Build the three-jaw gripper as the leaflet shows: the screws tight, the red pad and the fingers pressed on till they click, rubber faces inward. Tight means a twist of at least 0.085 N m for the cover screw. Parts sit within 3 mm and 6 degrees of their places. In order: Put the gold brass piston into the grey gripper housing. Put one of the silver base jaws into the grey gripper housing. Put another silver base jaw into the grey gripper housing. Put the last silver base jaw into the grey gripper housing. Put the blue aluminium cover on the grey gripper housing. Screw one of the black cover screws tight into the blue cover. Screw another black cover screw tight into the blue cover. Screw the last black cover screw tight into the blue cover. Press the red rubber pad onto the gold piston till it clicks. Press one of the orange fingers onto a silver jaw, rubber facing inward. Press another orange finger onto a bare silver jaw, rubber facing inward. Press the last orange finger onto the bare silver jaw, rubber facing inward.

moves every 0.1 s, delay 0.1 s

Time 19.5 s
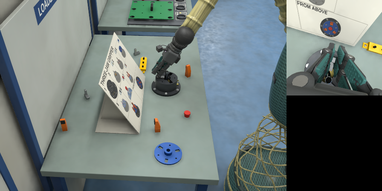C539 R519710554450586502505500600009e620573594

R501505500
R500503500
hold
hold
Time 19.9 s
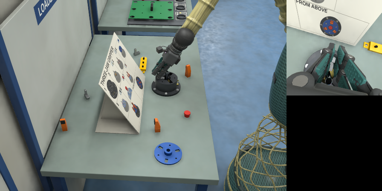C539 R519711554450586502505500600009e619573593

R500502500
R500501500500500500515
R500501500500500500510
hold
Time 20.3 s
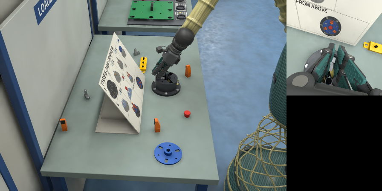C539 R519711554450586502505500600012e619573593

hold
R500497500
R500489500
R500481501500500500540
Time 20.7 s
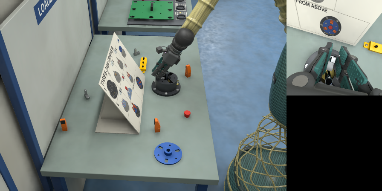C539 R519711554450586502505500600020e619573593

R498477507500502500540
R494479515500505500540
R489487528500509500540
R484494540500513500522
